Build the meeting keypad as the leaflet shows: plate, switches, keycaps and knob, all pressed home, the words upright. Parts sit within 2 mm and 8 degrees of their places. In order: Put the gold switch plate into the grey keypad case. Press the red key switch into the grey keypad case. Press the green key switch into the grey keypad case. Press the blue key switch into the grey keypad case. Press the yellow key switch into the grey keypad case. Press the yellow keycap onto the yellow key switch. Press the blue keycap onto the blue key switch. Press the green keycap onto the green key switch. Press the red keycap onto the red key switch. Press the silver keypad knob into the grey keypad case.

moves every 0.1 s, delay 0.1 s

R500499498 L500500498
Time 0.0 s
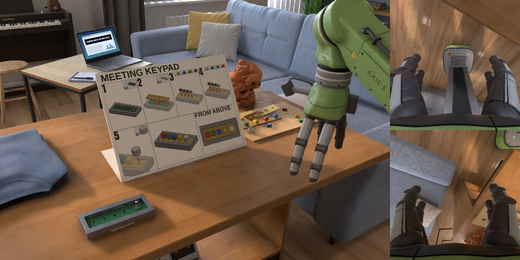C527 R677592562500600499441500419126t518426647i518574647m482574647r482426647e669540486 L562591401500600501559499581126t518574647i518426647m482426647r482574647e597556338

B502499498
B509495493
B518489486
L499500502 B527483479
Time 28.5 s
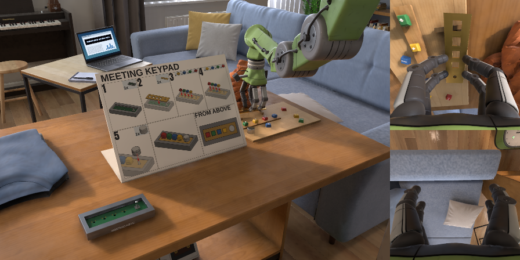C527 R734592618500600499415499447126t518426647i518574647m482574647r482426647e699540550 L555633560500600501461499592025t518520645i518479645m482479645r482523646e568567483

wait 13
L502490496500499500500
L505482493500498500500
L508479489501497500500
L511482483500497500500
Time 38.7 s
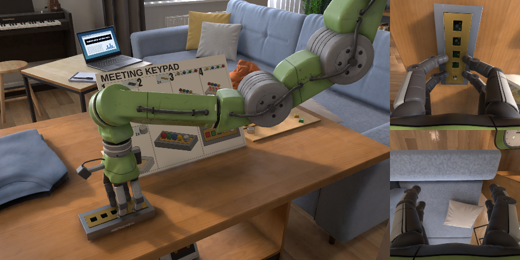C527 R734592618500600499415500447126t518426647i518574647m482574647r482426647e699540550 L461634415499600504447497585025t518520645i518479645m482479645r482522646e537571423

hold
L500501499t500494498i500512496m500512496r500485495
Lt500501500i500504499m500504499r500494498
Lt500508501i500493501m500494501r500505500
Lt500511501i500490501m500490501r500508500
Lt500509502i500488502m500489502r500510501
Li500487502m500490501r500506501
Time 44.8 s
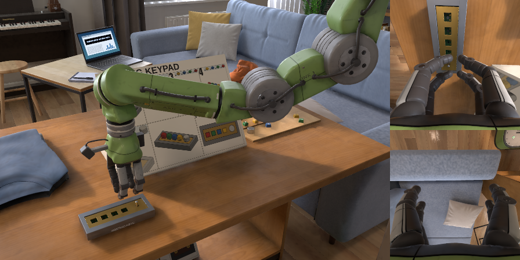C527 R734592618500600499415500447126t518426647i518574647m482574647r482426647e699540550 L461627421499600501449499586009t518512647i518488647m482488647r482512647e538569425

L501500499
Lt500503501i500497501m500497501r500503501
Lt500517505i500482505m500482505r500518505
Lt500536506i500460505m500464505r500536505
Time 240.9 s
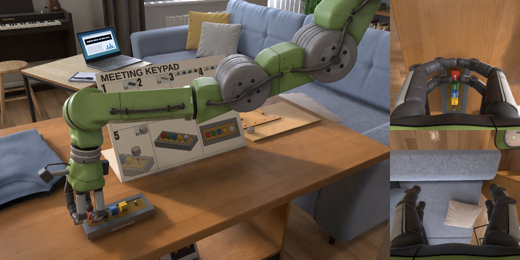C527 R734592617500600499415500447126t518426647i518574647m482574647r482426647e699540550 L440634403486599491446500584000t518508630i518496630m482488630r482514630e524561420

hold
hold
L501500500
hold
L501500500
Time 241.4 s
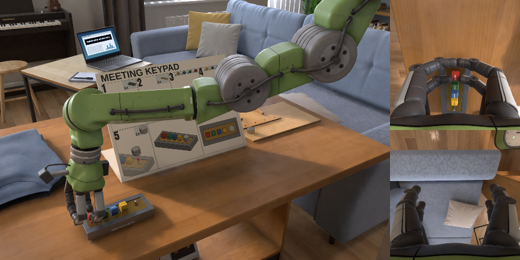C527 R734592617500600499415500447126t518426647i518574647m482574647r482426647e699540550 L440634403486599491446500584000t518508630i518496630m482488630r482514630e524561420

L501499499
L502499499
hold
hold
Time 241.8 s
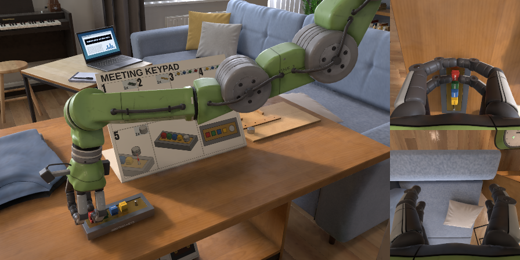C527 R734592617500600499415500447126t518426647i518574647m482574647r482426647e699540550 L441634403486599491446500584000t518508630i518496630m482488630r482514630e525562420

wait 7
L499500500
L499501500
L500502499
hold
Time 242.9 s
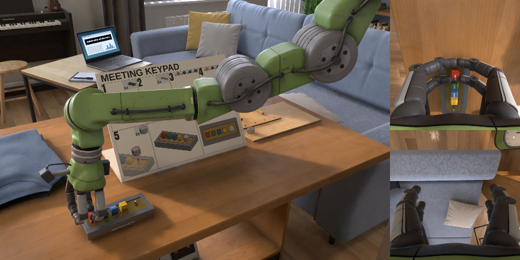C527 R734592617500600499415500447126t518426647i518574647m482574647r482426647e699540550 L441634403486599491446500584000t518508630i518496630m482488630r482514630e525561420

hold
L500501499
hold
L501501499
hold
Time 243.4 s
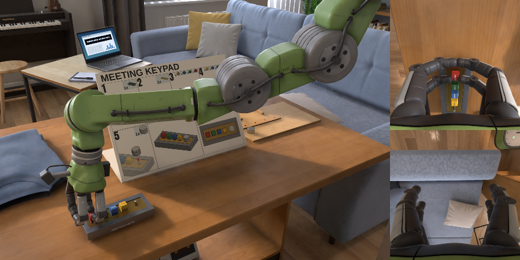C527 R734592617500600499415500447126t518426647i518574647m482574647r482426647e699540550 L441635403486599491446500584000t518508630i518496630m482488630r482514630e525562420

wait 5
Lt500495497i500508495m500508496r500491496
L501501499m500509496
L501502499
L501503499t500495497i500508495
hold
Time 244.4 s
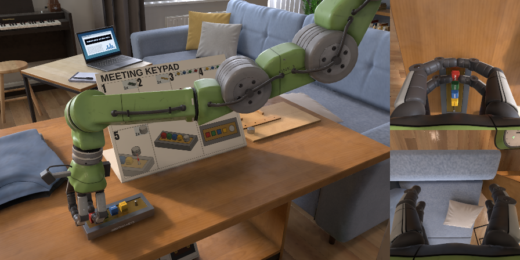C527 R734592618500600499415500447126t518426647i518574647m482574647r482426647e699540550 L441635403486599491446500584000t518508630i518496630m482488630r482514630e525562420

L501504499
Lm500509495
L501504499
L501505499
L501506499
L501507499
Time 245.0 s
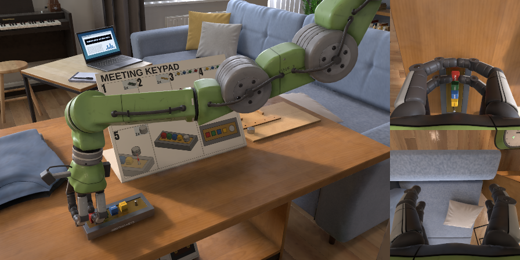C527 R734592618500600499415499447126t518426647i518574647m482574647r482426647e699540550 L441635403485599491446499584000t518508630i518496630m482488630r482514630e524562420

Lm500509496
L501508499
hold
L501509499
hold
L501509498
hold
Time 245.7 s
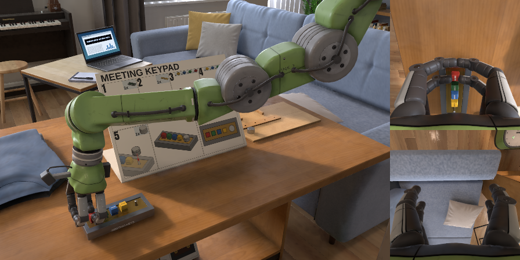C527 R734592618500600499415499447126t518426647i518574647m482574647r482426647e699540550 L441635403485599492446499584000t518508630i518496630m482488629r482514629e524562420

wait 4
L501507499t500497497i500505496m500507497r500492497
L501505499t500505501i500495499m500499500r500499500
L501503500t500514502i500483501m500491501r500508501
L501501500t500516502i500479502m500488502r500511502
Lt500513501m500487502r500512502
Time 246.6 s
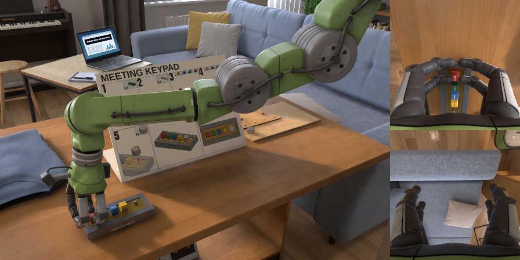C527 R733592618500600499415500447126t518426647i518574647m482574647r482426647e699540550 L441636403486599491446500584019t518519631i518484630m482482630r482519630e525562420

L500497499i500491500m500493501r500506501
Lt500502499
hold
L500498499
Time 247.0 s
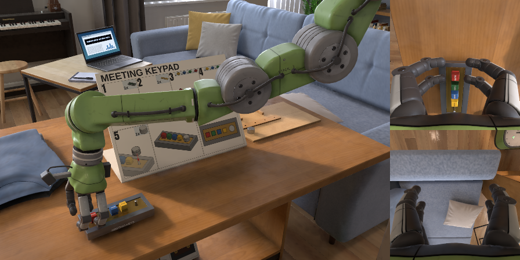C527 R734592617500600499415500447126t518426647i518574647m482574647r482426647e699540550 L441635403486599491446500584034t518525631i518475630m482475631r482525631e525562420

L499497499
L499495499
L500494499
L500490499
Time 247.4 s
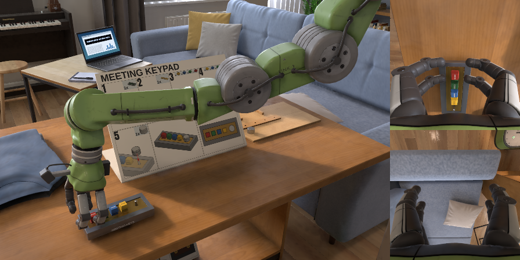C527 R734592617500600499415500447126t518426647i518574647m482574647r482426647e699540550 L441633403486599491446500584034t518525630i518475630m482475631r482525631e525561420

L500488498
L500491499
L501498499500500500500
hold
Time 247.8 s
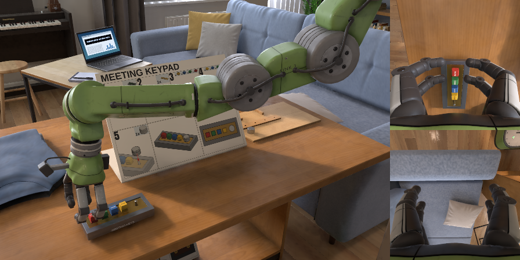C527 R734592617500600499415500447126t518426647i518574647m482574647r482426647e699540550 L441630403485599491446500584034t518525630i518475630m482475631r482525631e525561420

L500500499
L501499500500499500500
L505494505500496500500
L511487511501493500500
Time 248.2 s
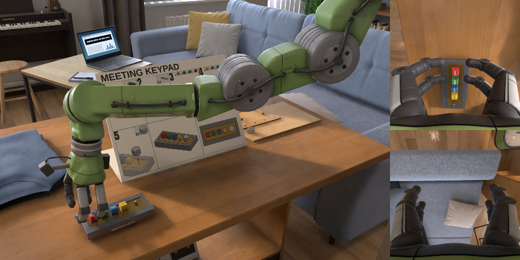C527 R734592617500600499415500447126t518426647i518574647m482574647r482426647e699540550 L441629404486599491444500583034t518525630i518475630m482475631r482525631e526561421

L517482518501489499500
L522481524501486499500
L523486527501483499500
L524493527501481499500
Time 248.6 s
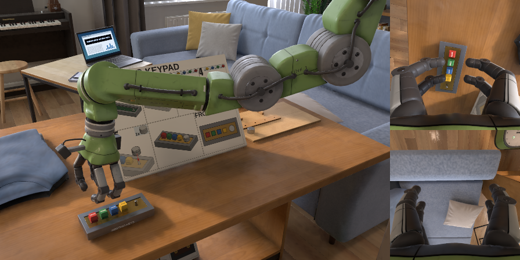C527 R734592618500600499415500447126t518426647i518574647m482574647r482426647e699540550 L450622414487599489429498571034t518525630i518475630m482475631r482525631e534563425

L526498525502480499500
L527499524502480498500
L527500523502480498500
L525501522501480499500
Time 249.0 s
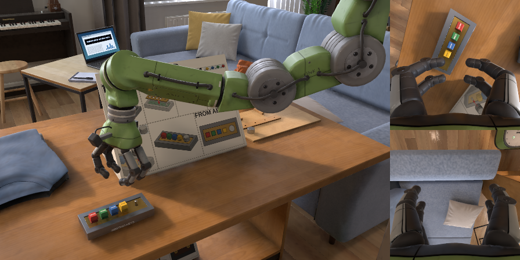C527 R734592618500600499415500447126t518426647i518574647m482574647r482426647e699540550 L460621425491599489412498548034t518525630i518475630m482475631r482525631e542566429

L525502522501480499500
L525500522502480499500
L525499521502481499500
L525499520502481499500
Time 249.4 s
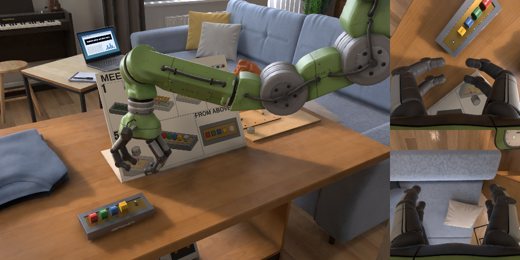C527 R734592618500600499415500447126t518426647i518574647m482574647r482426647e699540550 L471621434495599488402497521034t518525630i518475630m482475631r482525631e550568432

L524500520502480498500
L524501520502480498500
L523501520501481499500
L522500520501481499500
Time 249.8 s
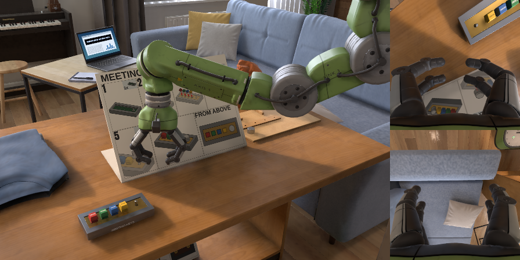C527 R734592618500600499415500447126t518426647i518574647m482574647r482426647e699540550 L481621443499599489400498492034t518525630i518475630m482475631r482525631e556570433

L523500520502480499500
L525500520502480499500
L525500520501481499500
L524499520501481499500
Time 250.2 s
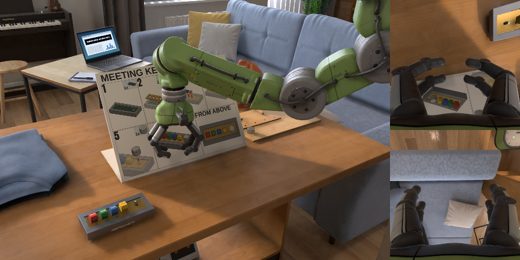C527 R734592618500600499415500447126t518426647i518574647m482574647r482426647e699540550 L491621453502600491407498464034t518525630i518475630m482475631r482525631e562572434

L525499519501481499500
L524500517501481500500
L524501517501480500500
L525502518501480500500
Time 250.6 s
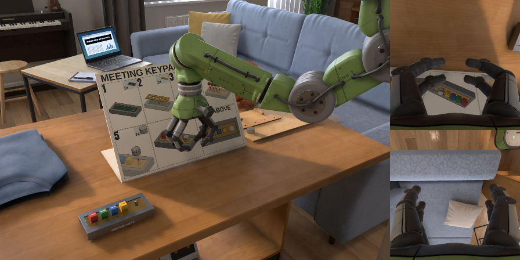C527 R734592618500600499415500447126t518426647i518574647m482574647r482426647e699540550 L502621461503600492421498439034t518525630i518475630m482475631r482525631e568574433

L525500519501481499500
L525500518501481499500
L525500517501481500500e510500496
L526500517501480500500
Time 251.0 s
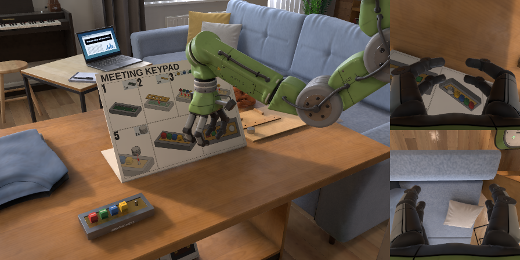C527 R734592618500600499415499447126t518426647i518574647m482574647r482426647e699540550 L513621470505600494441498419034t518525630i518475630m482475631r482525631e572576432

L526500517501480500500
Re500501500 L527501518501480499500e508501496
L527501519501481499500
L528502518501481499500
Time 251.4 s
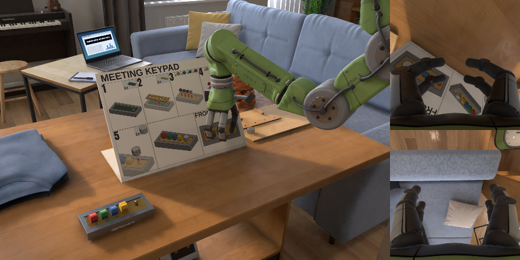C527 R734592618500600499415499447126t518426647i518574647m482574647r482426647e699540550 L524621478506600496467499406034t518525630i518475630m482475631r482525631e576576430

Re500499502 L531500518501480498500e506500495
L533500519501480498500
L533499519501481498500
L532500519501481497500e501503498
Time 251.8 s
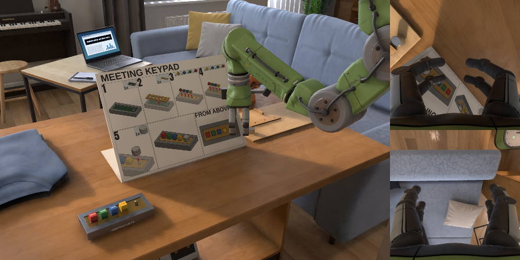C527 R734592618500600499415500447126t518426647i518574647m482574647r482426647e699540550 L537621487508600499495499400034t518525630i518475630m482475631r482525631e579578428

L530500520501480497500
L528501522500480498500
L527501526501480498500
L526500530501481498500
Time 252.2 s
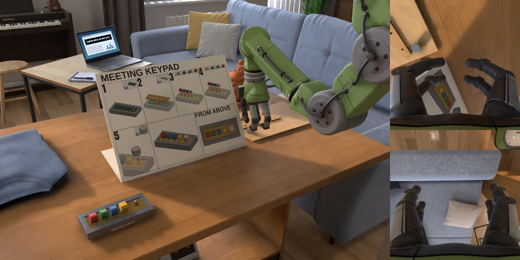C527 R734592618500600499415499447126t518426647i518574647m482574647r482426647e699540550 L550622497510599502523499403034t518525630i518475630m482475631r482525631e578580429

L526501536500481500500
L525505541499481503500
L514510541499484504500
L501515536500488503500
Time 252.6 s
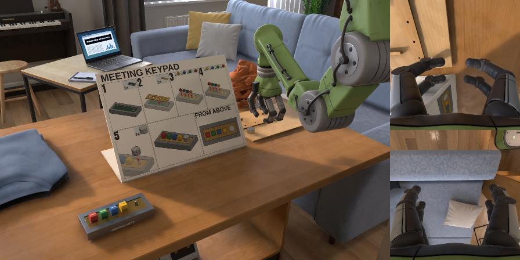C527 R734592618500600499415500447126t518426647i518574647m482574647r482426647e698540550 L559624513506600502548499412034t518525630i518475630m482475631r482525631e575583440

L489521528500493501500
L483525520
L484523512
L489517505
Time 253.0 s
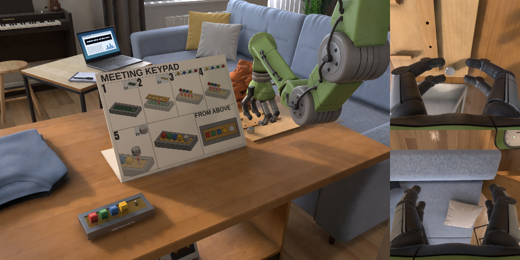C527 R734592618500600499415500447126t518426647i518574647m482574647r482426647e699540550 L554634523505600501553498415034t518525630i518475630m482475631r482525631e572585449

L495509501
hold
hold
hold
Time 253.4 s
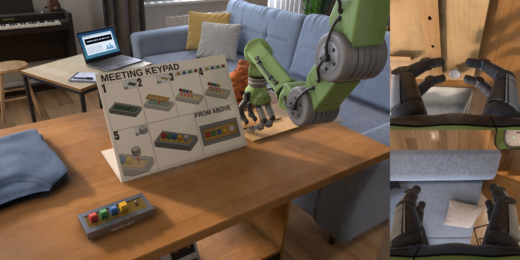C527 R734592618500600499415499447126t518426647i518574647m482574647r482426647e699540550 L553636523505600502553499415034t518525630i518475630m482475631r482525631e572585449

hold
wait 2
L499499498
hold
L499499499
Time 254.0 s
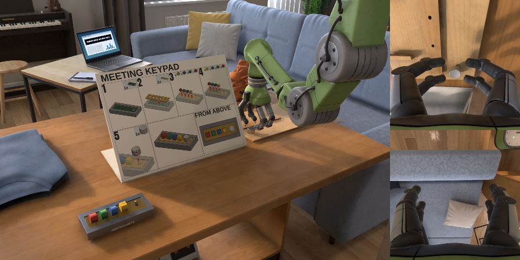C527 R734592618500600499415499447126t518426647i518574647m482574647r482426647e699540550 L552636523505600502553499415034t518525630i518475630m482475631r482525631e572585449

L499499499
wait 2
L500501499
L500502499
L500502499
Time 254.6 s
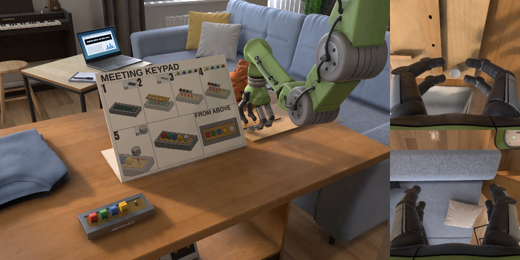C527 R734592618500600499415499447126t518426647i518574647m482574647r482426647e699540550 L552636523505600502553499415034t518525630i518475630m482475631r482525631e572585449

L500503499
L501504499
L501504498
L500504498
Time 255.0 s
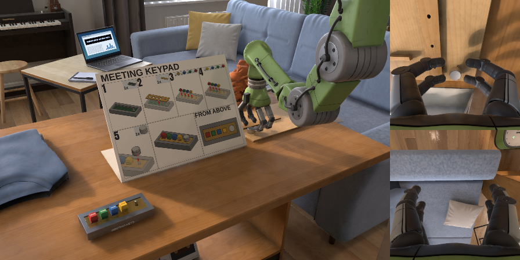C527 R734592618500600499415499447126t518426647i518574647m482574647r482426647e699540550 L553638523505600502553499415034t518525630i518475630m482475631r482525631e572586448

L499505498
L500505498
L501504499
hold
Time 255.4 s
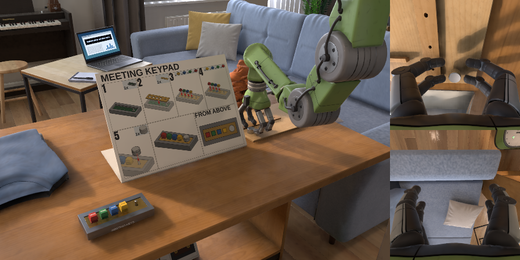C527 R734592618500600499415499447126t518426647i518574647m482574647r482426647e699540550 L553640523505600502553499415034t518525630i518475630m482475631r482525631e572586448

L500501500
hold
hold
hold
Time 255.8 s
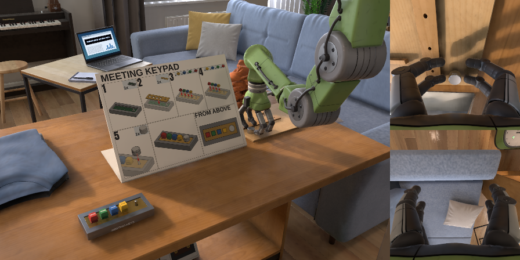C527 R734592618500600499415499447126t518426647i518574647m482574647r482426647e699540550 L553641524505600502553499415034t518525630i518475630m482475631r482525631e572586448

L499499497t500493500i500505500m500505500r500495500
L499500497
Lm500505500r500495500
Li500505500m500505500r500495500
Lt500499500i500505500m500505500r500495500
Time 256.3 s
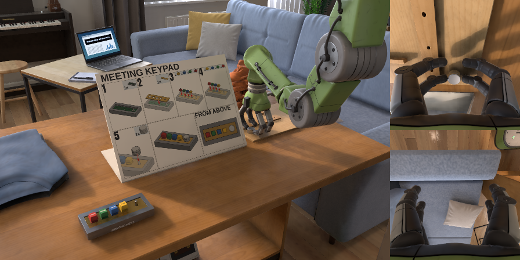C527 R734592618500600499415499447126t518426647i518574647m482574647r482426647e699540550 L553641523505600502553499415023t518519631i518480630m482479631r482520631e572586448

Lt500499500m500505500r500495500
Lt500498500i500505500m500500499r500500499
Lt500497500i500505500r500500499
Lt500496500
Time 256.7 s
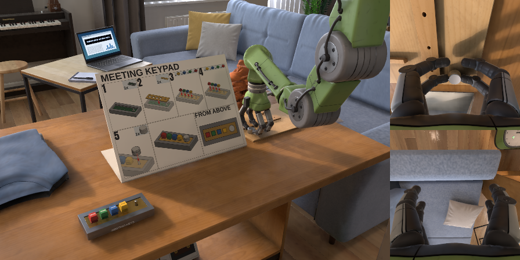C527 R734592618500600499415499447126t518426647i518574647m482574647r482426647e699540550 L553641523505600502553499415016t518517631i518485630m482481631r482519631e572586448

Lt500496500i500505500
Lt500497500i500505500
Lt500497500i500505500
Lt500497500i500505500
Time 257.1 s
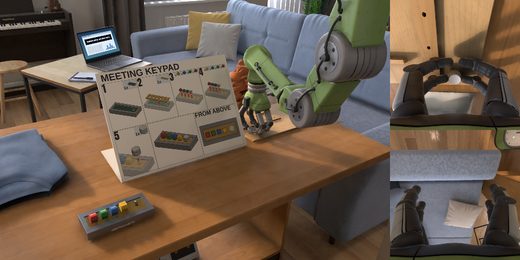C527 R734592618500600499415499447126t518426647i518574647m482574647r482426647e699540550 L553641523505600502553499415006t518513631i518491630m482480630r482519631e572586448

Lt500497500i500504500
Lt500497500i500503500
Lt500497500
Lt500497500
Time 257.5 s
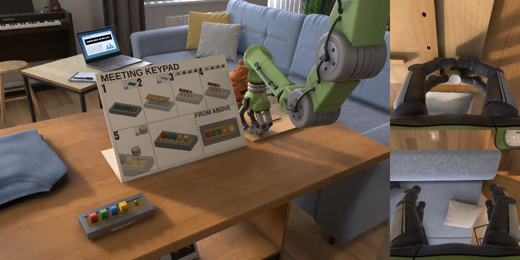C527 R734592618500600499415499447126t518426647i518574647m482574647r482426647e699540550 L553641523505600502553499415000t518508631i518495631m482480630r482519631e572586448

Lt500497500
Lt500496500
Lt500501499
Lt500499497i500505497m500504498r500496498
Lt500497496i500508495m500507497r500492497
Li500509494m500509496r500491496
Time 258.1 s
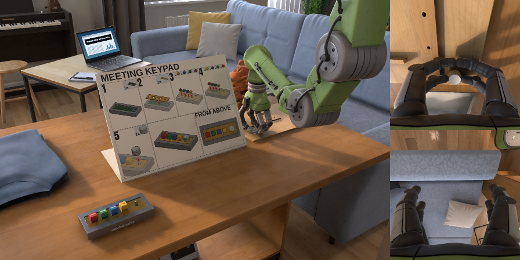C527 R734592618500600499415499447126t518426647i518574647m482574647r482426647e699540550 L553641523505600502553499415000t518508630i518496630m482481630r482518630e572586448

Lt500495497i500508495m500508497
hold
Li500507496
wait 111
L500489498
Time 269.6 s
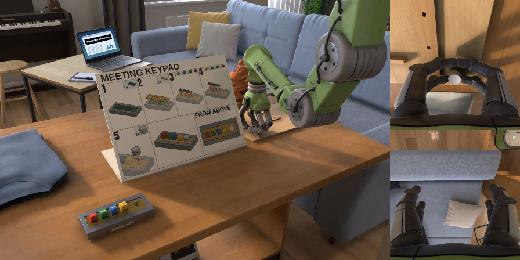C527 R734592618500600499415499447126t518426647i518574647m482574647r482426647e699540550 L553641523505600502553499415000t518508630i518496630m482482630r482518630e572586448

L502479496
L507472490
L512470482
L513470474
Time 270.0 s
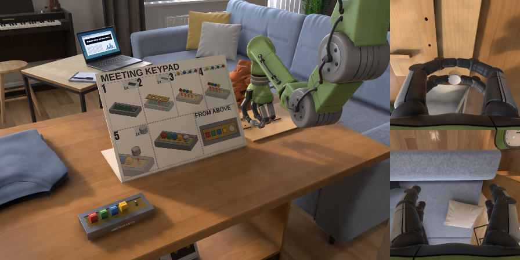C527 R734592618500600499415499447126t518426647i518574647m482574647r482426647e699540550 L555630519505600503553500415000t518508630i518496630m482482630r482518630e573585445

L511474466
L500481457
L487488452
L474495456
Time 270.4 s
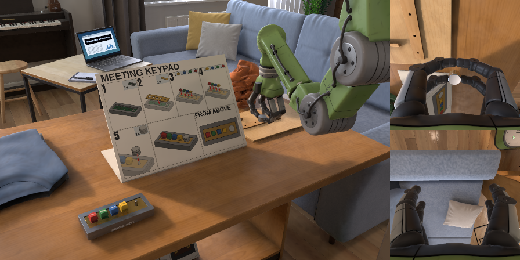C527 R734592618500600499415499447126t518426647i518574647m482574647r482426647e699540550 L556622503505600503553500415000t518508630i518496630m482482630r482518630e577584432

L466500461
L460501467498499500500
L456500471
Re500500500 L453500471e499491504
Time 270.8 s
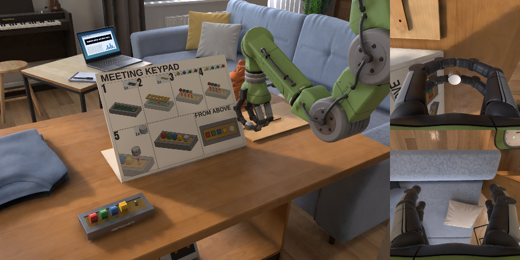C527 R734592618500600499415499447126t518426647i518574647m482574647r482426647e699540550 L541621489506600502554499416000t518508630i518496630m482482630r482518630e579582427

L452500470499500500500
L454500469
L456499469
L456500468
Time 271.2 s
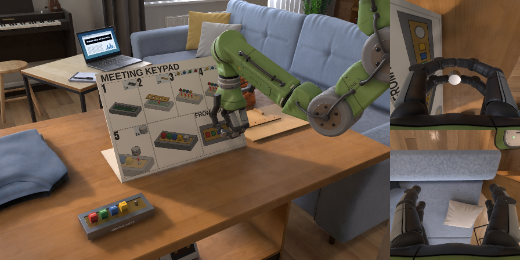C527 R734592618500600499415499447126t518426647i518574647m482574647r482426647e699540550 L522621477507600502554498416000t518508630i518496630m482482630r482518630e577579430

L455500467
L456501467
L458500468
L461501467
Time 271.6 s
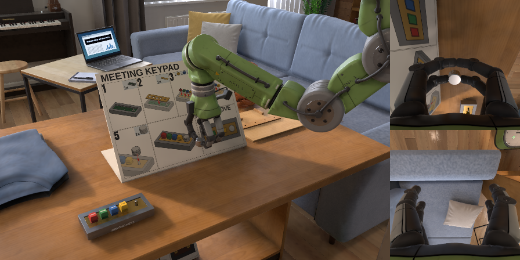C527 R734592618500600499415499447126t518426647i518574647m482574647r482426647e699540550 L504621463507600502554498416000t518508630i518496630m482482630r482518630e569578432

L464502465
L466503462
L468504459
L467506457
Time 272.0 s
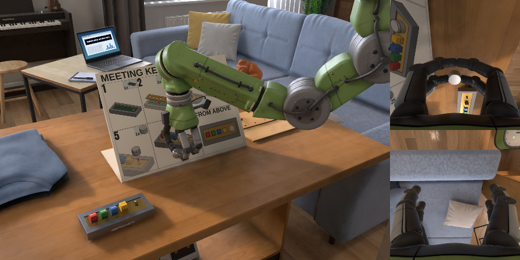C527 R734592618500600499415499447126t518426647i518574647m482574647r482426647e699540550 L490622448506600502554498416000t518508630i518496630m482482630r482518630e560577432

L467508456
L467510457
L469512460
L474514466
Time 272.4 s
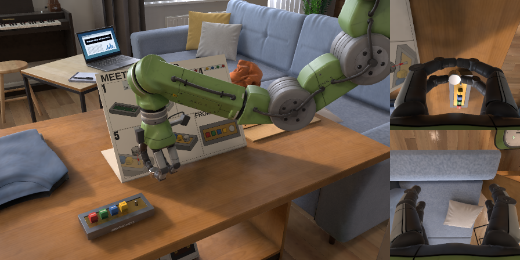C527 R734592618500600499415499447126t518426647i518574647m482574647r482426647e699540550 L477627431507600502554498416000t518508630i518496630m482482630r482518630e549576429

L479515473
L486514481
L492512488
L497508494
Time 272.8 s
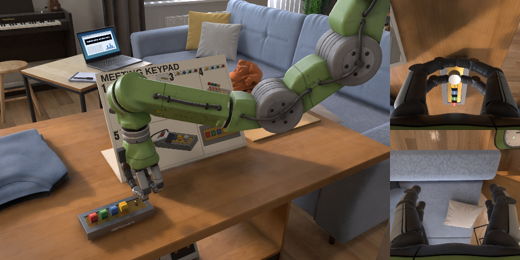C527 R734592617500600499415499447126t518426647i518574647m482574647r482426647e699540550 L471632423507600502554498416000t518508630i518496630m482482630r482518630e544576426

hold
hold
hold
hold
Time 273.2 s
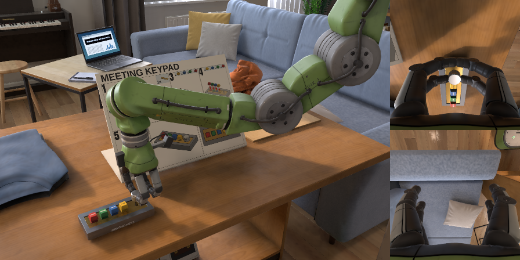C527 R734592618500600499415499447126t518426647i518574647m482574647r482426647e699540550 L471633422506600501554498416000t518508630i518496630m482482630r482518630e544576426

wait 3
L501501499
hold
L500500499
hold
hold
